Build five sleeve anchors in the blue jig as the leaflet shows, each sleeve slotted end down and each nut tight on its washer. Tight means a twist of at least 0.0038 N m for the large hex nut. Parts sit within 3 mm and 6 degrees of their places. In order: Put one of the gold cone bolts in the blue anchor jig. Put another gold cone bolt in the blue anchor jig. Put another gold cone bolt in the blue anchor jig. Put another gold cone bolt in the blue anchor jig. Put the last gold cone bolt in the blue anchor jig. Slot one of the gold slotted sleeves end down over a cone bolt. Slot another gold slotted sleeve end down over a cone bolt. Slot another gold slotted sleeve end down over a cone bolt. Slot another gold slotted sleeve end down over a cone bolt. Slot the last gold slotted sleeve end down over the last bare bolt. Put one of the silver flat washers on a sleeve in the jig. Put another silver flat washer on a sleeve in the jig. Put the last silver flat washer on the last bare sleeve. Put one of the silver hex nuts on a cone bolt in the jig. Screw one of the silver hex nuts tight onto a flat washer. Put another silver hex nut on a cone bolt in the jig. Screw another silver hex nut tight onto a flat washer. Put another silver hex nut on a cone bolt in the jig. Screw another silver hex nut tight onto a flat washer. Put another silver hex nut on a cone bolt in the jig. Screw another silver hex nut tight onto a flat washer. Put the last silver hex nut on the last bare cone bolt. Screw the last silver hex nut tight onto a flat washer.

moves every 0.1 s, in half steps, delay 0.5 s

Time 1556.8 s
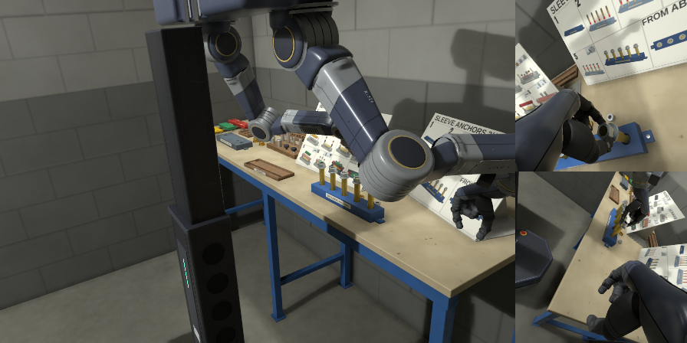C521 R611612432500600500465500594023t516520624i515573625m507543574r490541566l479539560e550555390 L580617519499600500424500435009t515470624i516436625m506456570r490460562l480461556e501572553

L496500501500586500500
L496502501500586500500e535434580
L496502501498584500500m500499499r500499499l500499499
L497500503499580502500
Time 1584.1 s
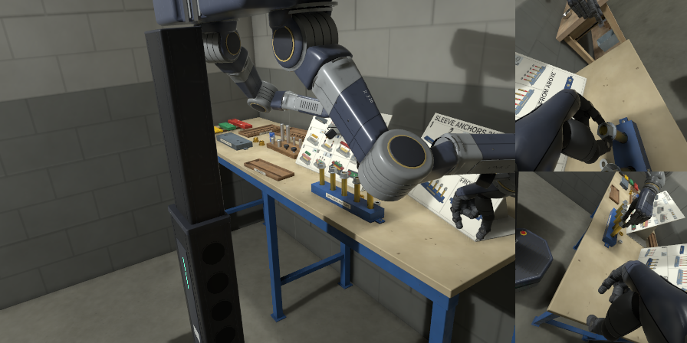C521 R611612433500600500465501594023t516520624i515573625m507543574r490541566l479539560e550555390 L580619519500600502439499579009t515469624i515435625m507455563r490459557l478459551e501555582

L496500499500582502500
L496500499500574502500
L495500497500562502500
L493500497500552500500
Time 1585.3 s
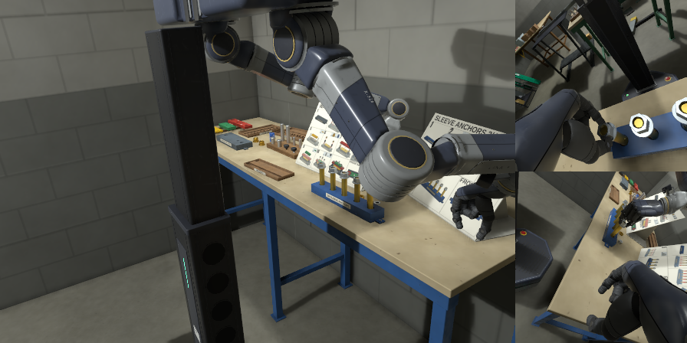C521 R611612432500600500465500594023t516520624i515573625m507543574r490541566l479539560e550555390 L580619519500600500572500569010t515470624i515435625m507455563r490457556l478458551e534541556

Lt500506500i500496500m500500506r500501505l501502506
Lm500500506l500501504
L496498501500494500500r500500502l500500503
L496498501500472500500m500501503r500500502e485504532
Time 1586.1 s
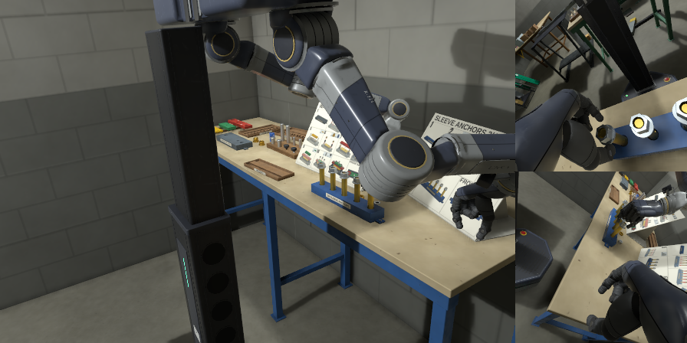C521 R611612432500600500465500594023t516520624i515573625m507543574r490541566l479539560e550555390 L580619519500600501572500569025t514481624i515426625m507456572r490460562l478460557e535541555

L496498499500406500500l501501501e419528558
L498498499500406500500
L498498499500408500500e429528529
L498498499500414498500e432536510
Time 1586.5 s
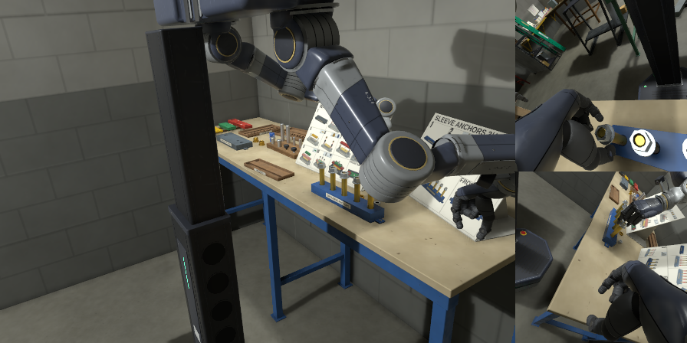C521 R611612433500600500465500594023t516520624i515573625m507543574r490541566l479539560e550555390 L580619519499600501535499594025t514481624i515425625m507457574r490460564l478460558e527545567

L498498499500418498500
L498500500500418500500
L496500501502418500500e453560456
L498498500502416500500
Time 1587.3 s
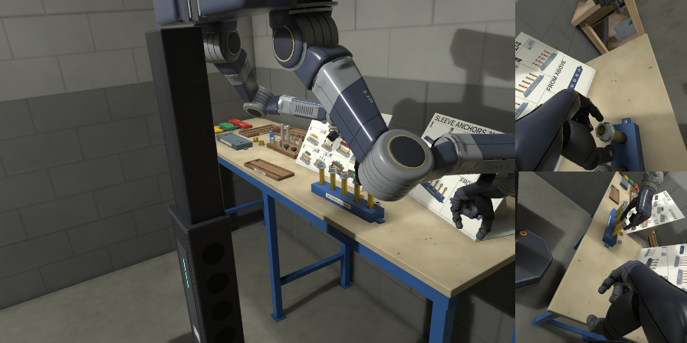C521 R611612433500600500465500594023t516520624i515573625m507543574r490541566l479539560e550555390 L580619518499600500416499554025t514482624i515425625m507457574r490460566l479461559e497559580

L495504503502414501500t501497500
L497502503504428501500t501493499i501507499m500500498r500500498l500500498
L496500501502456501500t501500500i500501500m500500501r500499500l500500501
Lt500496500i500504500m500499500r500500499l500500499
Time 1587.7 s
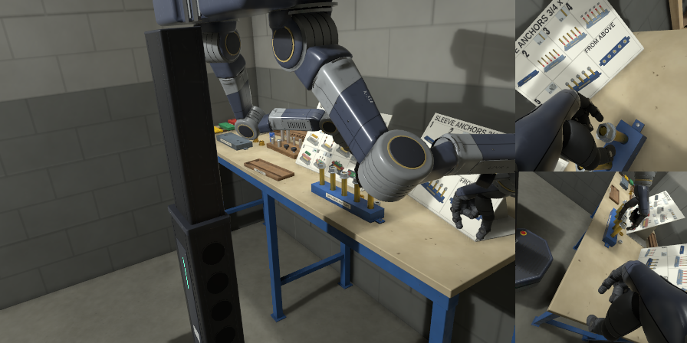C521 R610612432500600500465500594023t516520624i515573625m507543574r490541566l479539560e550555390 L580618518500600499402500478025t514482624i515425625m507457574r490460566l479461559e490574559

Lt500501501i500499501m500499501r500500501l500500501
Lt500498500i500503500
Lt500501500i500498500
Lt500501500
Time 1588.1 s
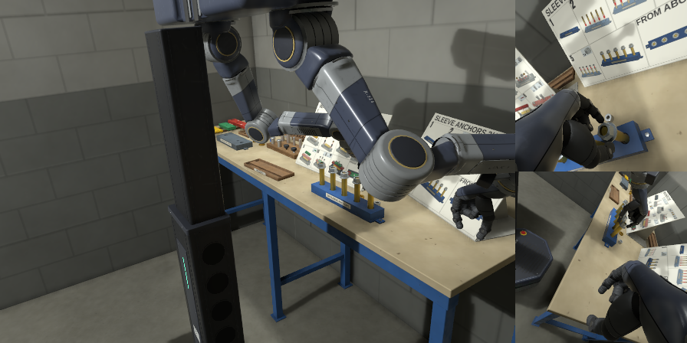C521 R611613433500600500465500594023t516520624i515573625m507543574r490541566l479539560e550555390 L580618518500600500426500432018t515476624i516430625m507457573r490460565l479461559e500573551

Lt500496500i500504500
Lt500496500i500504500
Lt500496500i500504500
Lt500496500i500504500
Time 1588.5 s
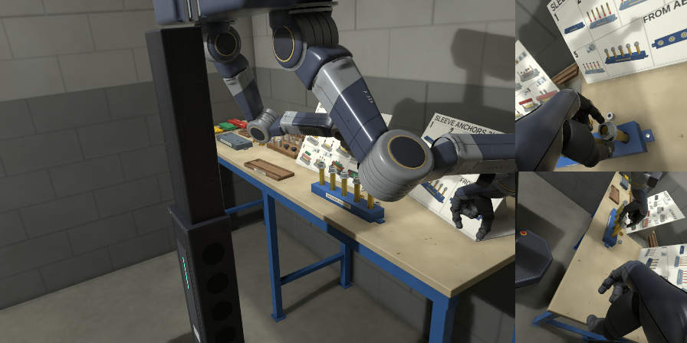C521 R610612433500600500465501594023t516520624i515573625m507543574r490541566l479539560e550555390 L580618519500600500427500432017t515476624i515431625m507456574r490460566l479461559e500573551

Li500504500
Lt500497500i500505500
Lt500497499i500505499
Lt501488497i502512496m500500498r500500498l500500498
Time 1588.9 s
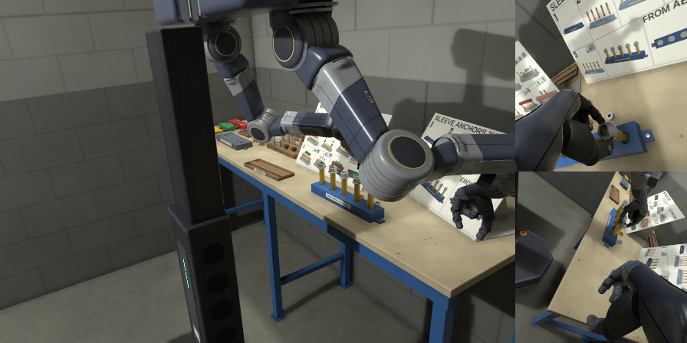C521 R611613432500600500465500594023t516520624i515573625m507543574r490541566l479539560e550555390 L580618519499600500427500432013t515473624i515433625m507456574r490460566l479461560e500573551

Lt501480493i503520492m500500497r500500497l501500497
Lt502478492i504520492m500500497
L496500501500508500500t502477492i504520492m500500497r500500497l501499497
L496500501500524500500m500500497r500500497
L496500501500542500500i502521492m500500497l500500498e468506522
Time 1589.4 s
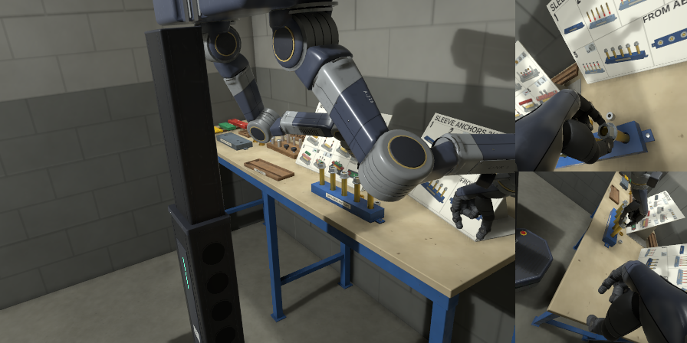C521 R611612432500600500465500594023t516520624i515573625m507543574r490541566l479539560e550555390 L580618519499600500427500432010t515471624i515436626m507456574r490460566l479461560e500573551

L496502501500558500500m500500497r500500497l500500498
L496502501498568500500e456504531
L496502501498570500500m500500497r500499497l500499498
L498502500500570500500e479488544
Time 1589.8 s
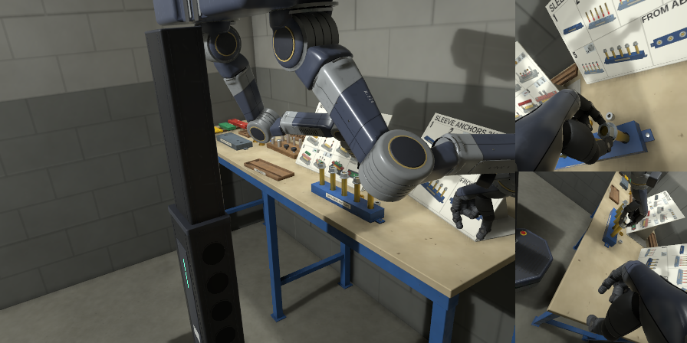C521 R611613432500600500465500594023t516520624i515573625m507543574r490541566l479539560e550555390 L580619519499600501425500434008t515470624i517437625m507456570r490460563l479461556e500573552

L498504499500570500500m500500497r500499498l500499498
L496504499498572500500e510462568
L494504499498572500500
L494506501499570502500m500499499r499499499l500499499
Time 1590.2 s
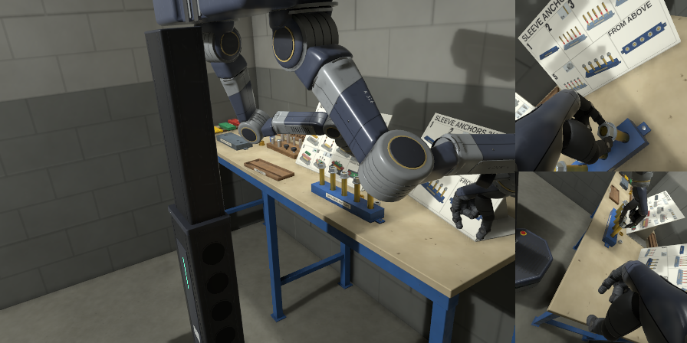C521 R610612433500600500465500594023t516520624i515573625m507543574r490541566l479539560e550555390 L580619519499600501405499469008t515470624i516437625m507456567r490460559l479460554e491575557

L496506501499570502500
L496506501499572502500
L494506501500572502500
L494506499500570502500t497479492r500499500
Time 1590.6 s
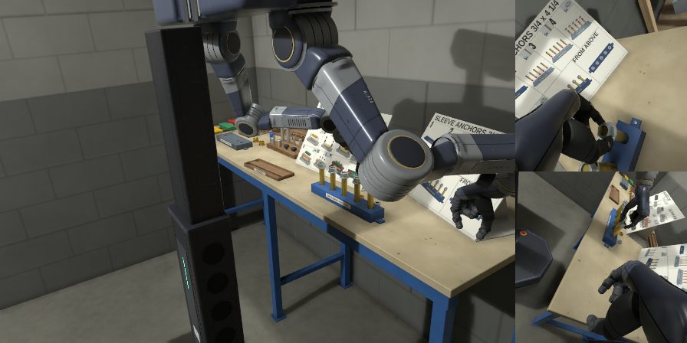C521 R611612432500600500465500594023t516520624i515573625m507543574r490541566l479539560e550555390 L580619518500600501403500523008t517470624i515437625m507456563r490459557l479459551e490570569

L494508499499572502500
L494506499499572502500
L494506499500572502500
L494506499500566502500t496480493i504522492
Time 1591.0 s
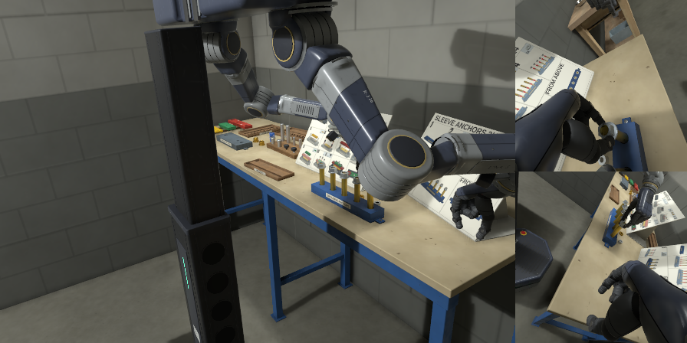C521 R611612433500600500465500594023t516520624i515573625m507543574r490541566l479539560e550555390 L580619519500600501433499574009t519470624i515437625m507455563r490458556l478458551e501555582

L494506499501552504500
L494506499500534502500e538484477
L494506499500516502500
hold
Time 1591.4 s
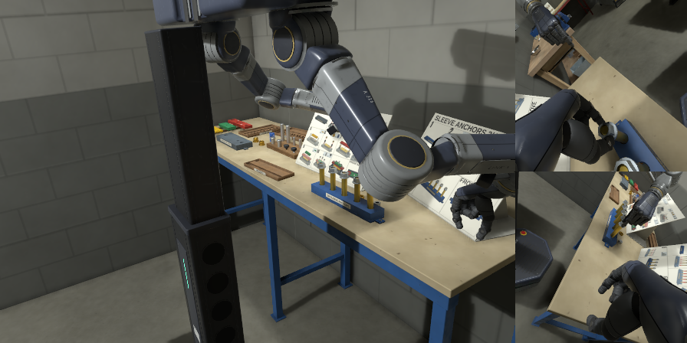C521 R611612432500600500465500594023t516520624i515573625m507543574r490541566l479539560e550555390 L580619519501600500480500598008t519469623i515437625m507455563r490457556l478458551e512551578

Lt495479493
hold
L494504499
L494502499
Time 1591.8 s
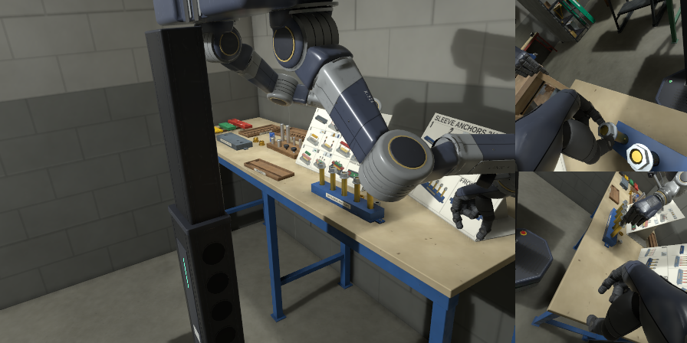C521 R611613432500600500465500594023t516520624i515573625m507543574r490541566l479539560e550555390 L580619519501600500511500599008t519469624i515437625m507455563r490457556l478458551e519548574

Lt499489497i502511497
Lt503500500i499500500
L494502499t503501500i500499500
Lt502503500i500498500
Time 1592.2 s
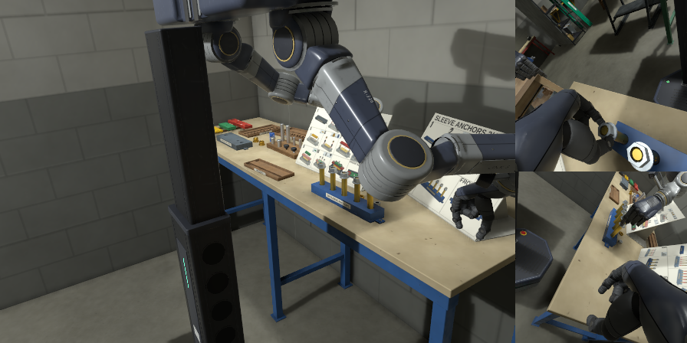C521 R610612433500600500465500594023t516520624i515573625m507543574r490541566l479539560e550555390 L580619519500600500513500599008t517469624i515437625m507455563r490457556l478458551e519548574

Lt501503500i500497500
Lt500507500i500493500m500501503r500501502l500501501
Lt499506500i500492500m500501506r500503503l501503503
Li500495500r500502506l500501504
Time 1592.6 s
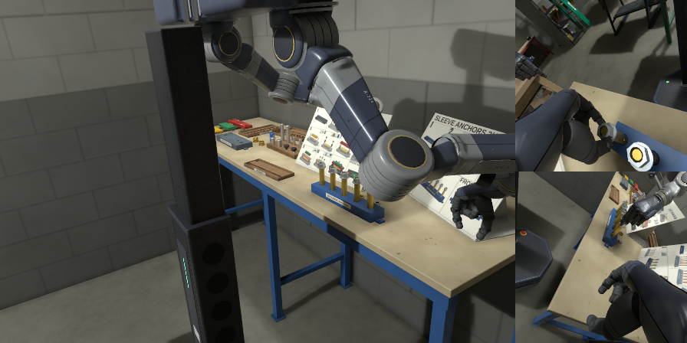C521 R611612432500600500465500594023t516520624i515573625m507543574r490541566l479539560e550555390 L580619519500600500513500599010t516471624i515435625m507455563r490457556l478458551e519548574

Lt499502500m499500506r500501504l500501503
Lm499500506r500500503l501501506
L498496500r500500502
L498492500r500500502
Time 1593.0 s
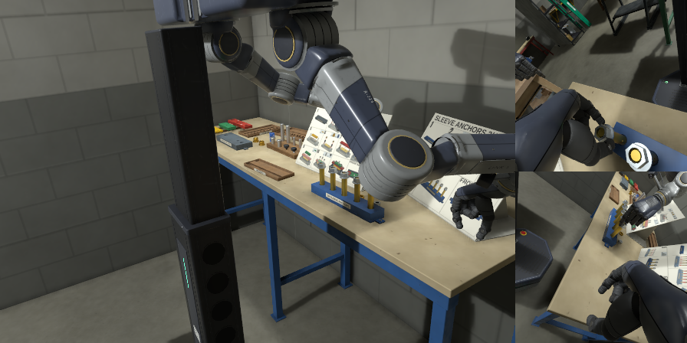C521 R611612433500600500465500594023t516520624i515573625m507543574r490541566l479539560e550555390 L580619519500600500513500599016t517474624i515432625m507455563r490458556l478458551e519548573

L496486501m500500501r500500502
L497478503r500500502
L495470503t499501500m500500501r500500502
L493466506500498500500
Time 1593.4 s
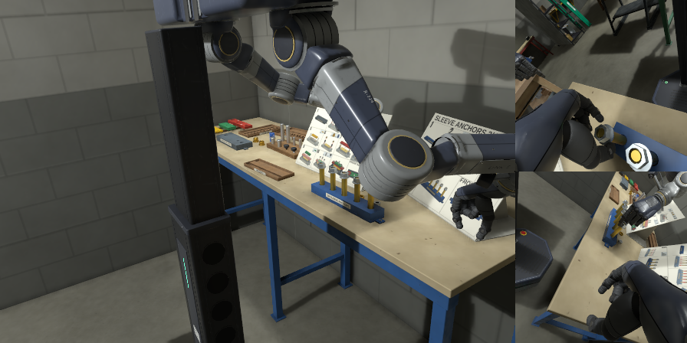C521 R611612432500600500465500594023t516520624i515573625m507543574r490541566l479539560e550555390 L580619519500600500513500599022t516479624i515427625m506456571r490460562l478461556e519548573

Rt500492500i500508500 L484464512500494500500t500505500i500496500
L474462520500490500500t500504500
Ri500508500 L464466531500486500500t500508500i500492500e457494543
Rt500489500i500511500 L455472543500482500500
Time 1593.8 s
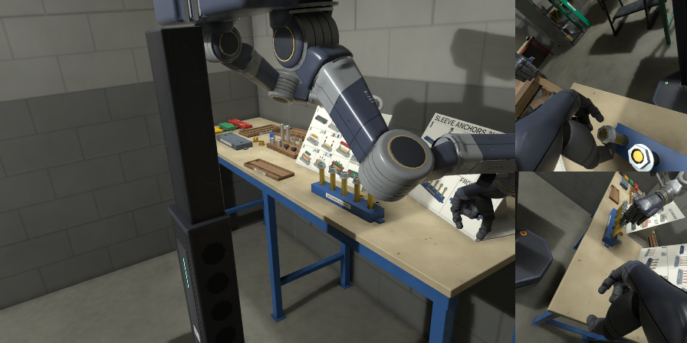C521 R611612432500600500465500594023t516520624i515573625m507543574r490541566l479539560e550555390 L580616519500600500513500599023t516479624i515427625m506456574r490460565l479461559e519547574

Rt500494500i500506500 L445478556500478500500t500507500i500493500
Rt500488500i500512500 L439482564500478500500t500507500i500494500e413504543
Rt500495500i500504500 L437488566500478500500t500506500i500494500
Rt500489500i500510500 L436494570499480502500t500506500i500494500
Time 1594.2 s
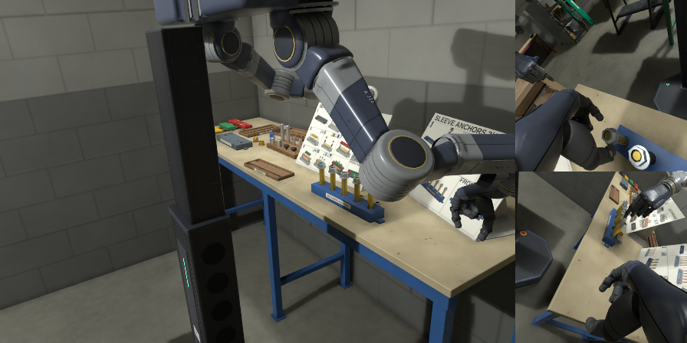C521 R611613432500600500465500594031t515515624i515579625m507543574r490541566l479539560e550555390 L577608521500600501509499600028t515483624i515424625m506456574r490460566l479461559e515546580

Rt500486499i500513498 L437498572499482502500t500506500i500495500e410502521
L437500574500482500500t500505500i500495500
L437500574500482500500t500506500i500495500
L437500574500482502500i500496500e416494501
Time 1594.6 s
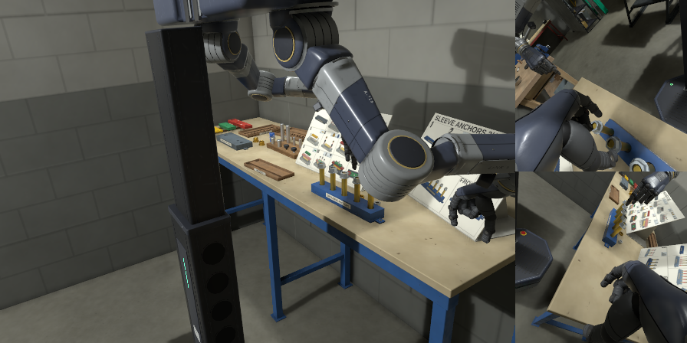C521 R611612433500600500465500594050t515503624i515592626m507543574r490541566l479539560e550554390 L565603535500600501491499600042t515492624i515414625m506456574r490460566l479461559e493547592

L435500575500484502500t500506500i500495500
L438500576500482500500
L439500574500482500500t500505500i500495500e428488490
L439498572500484502500
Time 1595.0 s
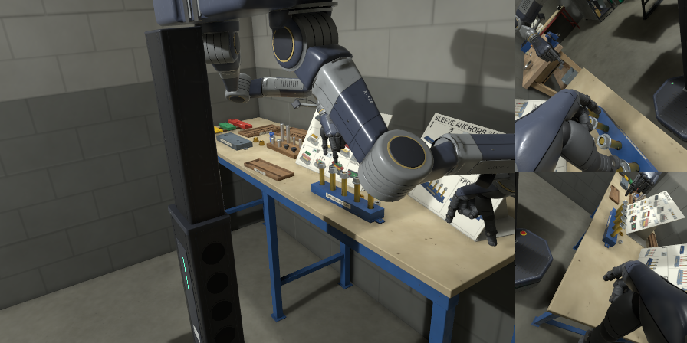C521 R611612433500600500465500594069t515489623i515604624m507543574r490541566l479539560e550555390 L553603549500600500478500598051t515498624i515408625m506456574r490460566l479461559e476547595

L439498572502484501500t500504499i500496499
L441500571502482501500
L447500564500484500500t500504499i500497499
L457500551500488500500e469488491
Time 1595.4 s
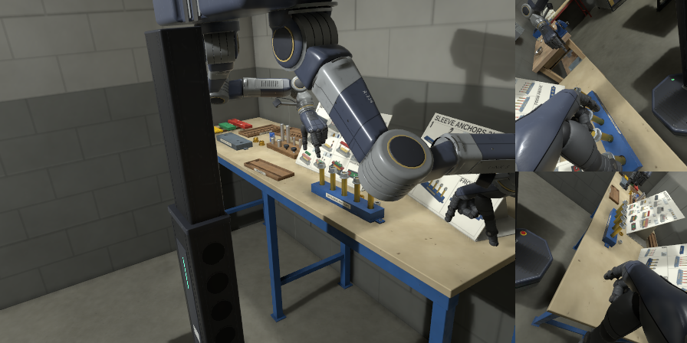C521 R610612433500600500465500594071t515488623i515606624m507543574r490541566l479539560e550555390 L539603566500600500464500593061t515505624i515402625m506456574r490460566l479461559e457547594

L466500539500492502500i500498500
L477500526500494502500
L487498513500496500500
hold
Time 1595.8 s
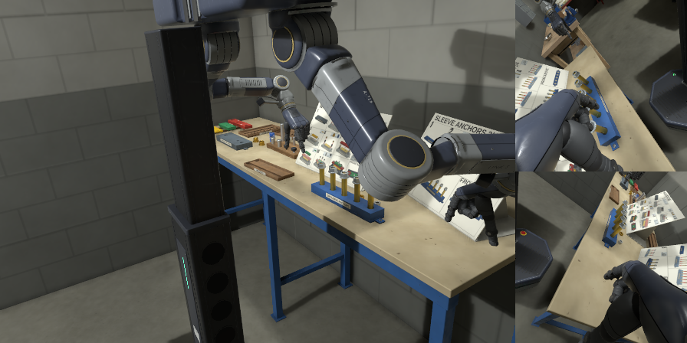C521 R610612433500600500465500594072t515488623i515606624m507543574r490541566l479539560e550555390 L526602582500600501452499588067t515509623i515397625m506456574r490460566l479461559e443544590

hold
L498500499
hold
hold
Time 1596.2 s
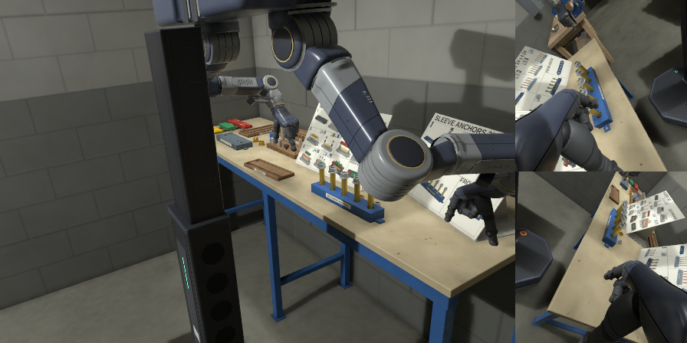C521 R610612433500600500465501594072t515488623i515606624m507543574r490541566l479539560e550555390 L519603592499600500446499584071t515512623i515396624m506456574r490460566l479461559e437543589

hold
L500498498
hold
hold
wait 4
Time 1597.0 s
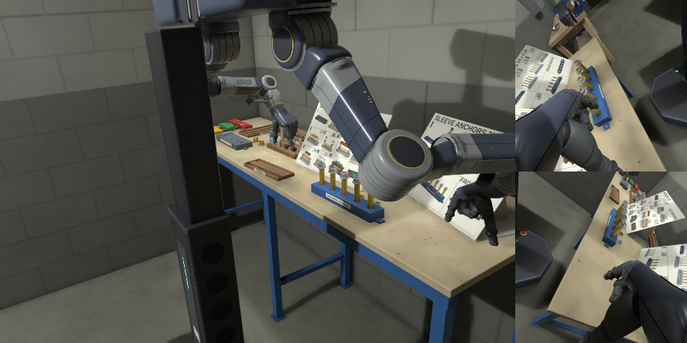C521 R610612433500600500465501594072t515488623i515606624m507543574r490541566l479539560e550555390 L518603592500600500445499584071t515512623i515396624m506456574r490460566l479461559e437543588

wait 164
L503500495t500499501i500499500
L508502492500498500500t500496501i500502500
L518504488500496500500i500502501
L527504483500496500500t500495501i500506501
L536506477500496500500t500497501i500506501
L541508474500494500500t500491502i500511502m500500498r500500498l500499499
L547508471500492498500t500494500i500505500m500501500r500500501l500499500e529506510
L550506470501492498500t500492500i500507500r500500501l500500501
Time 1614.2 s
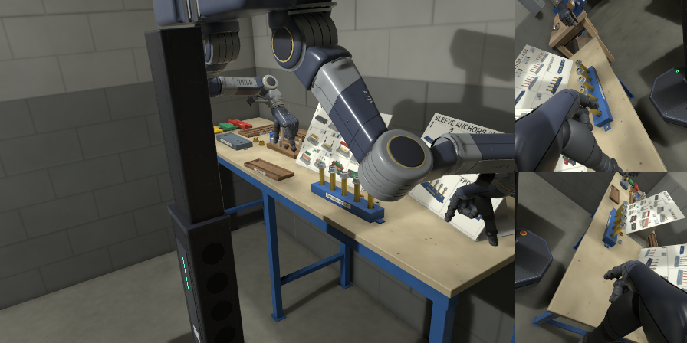C521 R610612433500600500465501594072t515488623i515606624m507543574r490541566l479539560e550555390 L519603592499600500445499584070t515511623i515397624m506456574r490460566l479461559e438543588

L550508470502494500500i500506499m500500501
L550508468500494500500t500494499
L548508470500492498500t500492499
L545510471500492498500t500491500i500504500
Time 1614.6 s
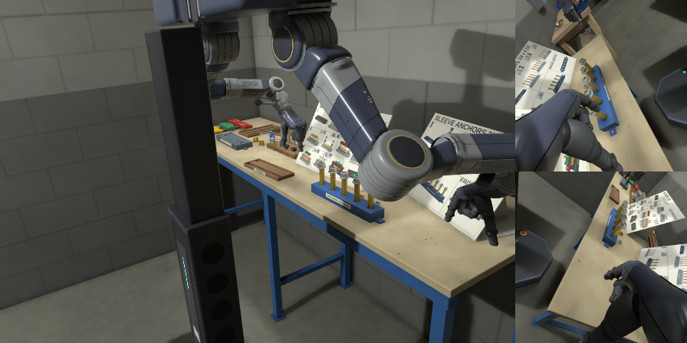C521 R610612433500600500465501594072t515488623i515606624m507543574r490541566l479539560e550555390 L527604587499600500442499581060t515505625i515405626m506456574r490460565l479461559e442546589

L537512475t500490500i500505500
L530512481502496500500t500494500i500508500
L521514485t500498500i500505500
L514516489500498498500t500498500i500505500
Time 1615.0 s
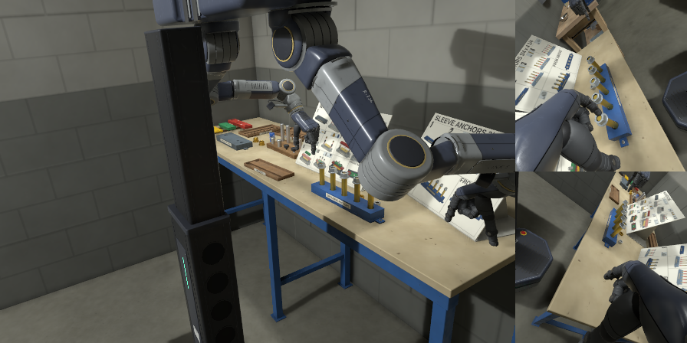C521 R610612433500600500465501594072t515488623i515606624m507543574r490541566l479539560e550555390 L539606580499600500438499578046t515496625i515414626m506457574r490460566l479461560e450547592

L507514494500498498500t500498500i500504500
L500512500t500496500i500504500e504500501
L498510500t500498500i500503500
L498506499t501490498i501510498m500500498r500500498l500500498
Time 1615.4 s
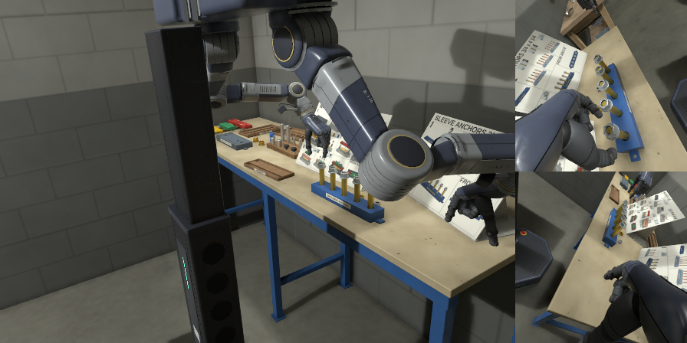C521 R611612433500600500465501594072t515488623i515606624m507543574r490541566l479539560e550555390 L548609575499600500434499575032t515485625i515419625m506456574r490460566l479461560e457550592

L498502499t500496499i500504499m500500499r500500499l500500499
Lt500501500i499498500m500500501
Lt500504501i499495501r500500501l500500501
Lm500500501
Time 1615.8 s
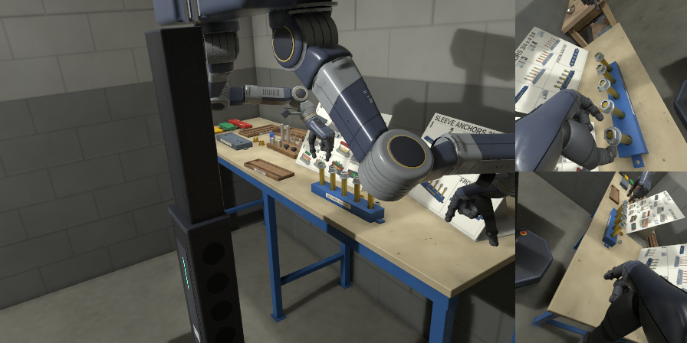C521 R610612433500600500465501594072t515488623i515606624m507543574r490541566l479539560e550555390 L550613573500600501433499574026t515482625i515425626m506456574r490460566l479461560e459551591

hold
L500502500
L500506500500502500500
L500510500
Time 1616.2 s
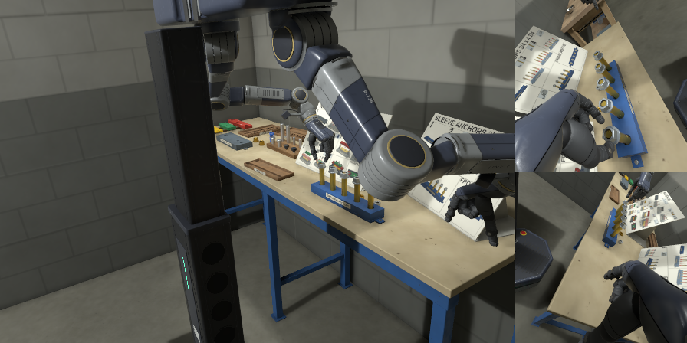C521 R610612433500600500465501594072t515488623i515606624m507543574r490541566l479539560e550555390 L550613573500600501433500575020t515478624i515429625m506457573r490460565l479461559e459552591

L502512500500502500500t500499500
L502512500
L500512500i500501500
L498510500
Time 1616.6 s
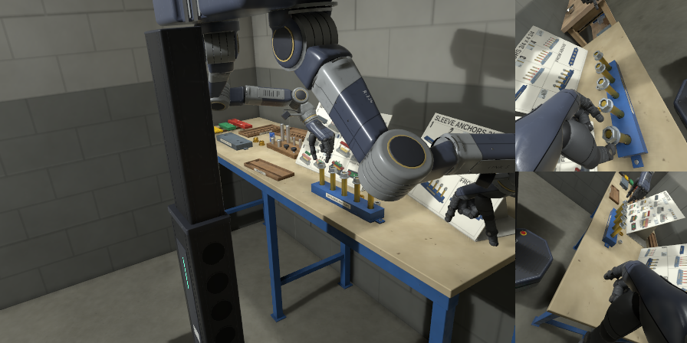C521 R610612433500600500465501594072t515488623i515606624m507543574r490541566l479539560e550555390 L550614573500600500433500575024t515481624i515426625m506457574r490460566l479461560e460552591

L498508500
hold
hold
Lt500496500i500504500
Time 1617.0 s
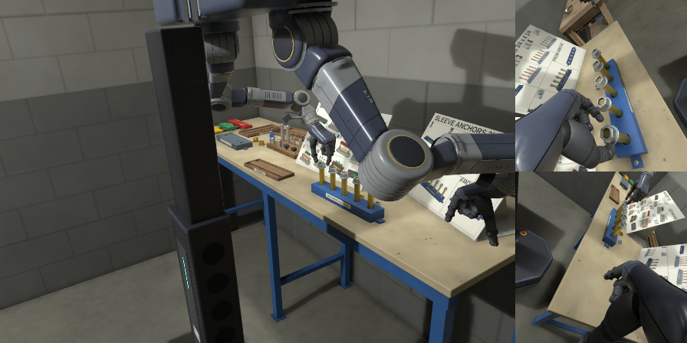C521 R611612433500600500465501594072t515488623i515606624m507543574r490541566l479539560e550555390 L551617573500600500434499575023t515480624i515426625m506457574r490460566l479461560e461553590

Lt500495500i500505500
Lt500495500i500505500
Lt500496500i500505500
Lt500496500i500505500
Lt500496500i500505500
